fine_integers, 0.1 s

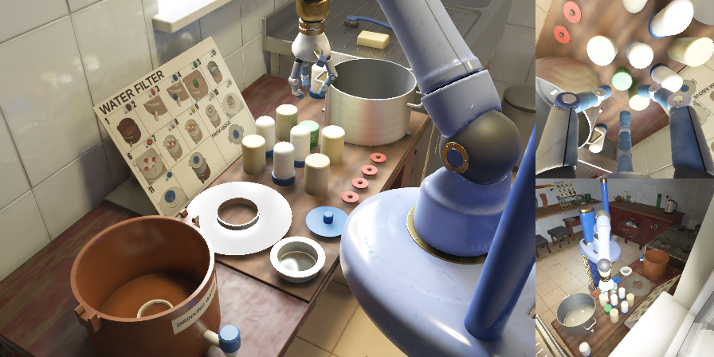R 559 -224 189, -1 0 -100, 91 41 -1, 43, tips 0 -30 147, 26 14 146, -25 15 147. Base. Camera -144 671 805, 54 -57 -62, -73 -68 -1
55888,-22369,18944,-16986,-26347,51,4310,0,-2956,14672,2561,1448,14630,-2547,1522,14656,0,0,0

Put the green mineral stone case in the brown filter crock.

56775,-23895,16616,-17604,-26039,83,4329,0,-2965,14670,2500,1445,14636,-2492,1485,14670,-1,14,-1
